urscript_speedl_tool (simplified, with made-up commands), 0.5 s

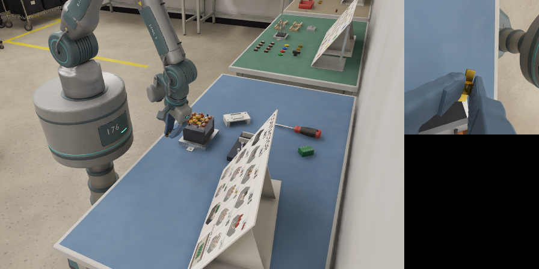R -123 627 923, -21 95 23, -65 -31 69, 10. Base. Camera 732, -1 57 82, 100 2 0

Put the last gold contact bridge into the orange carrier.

speedl(in_tool([-0.106, 0.014, -0.031, 0.00, 0.40, -1.23]), a=5)
rq_move(255)
set_base([0.000, 0.000, 0.000])
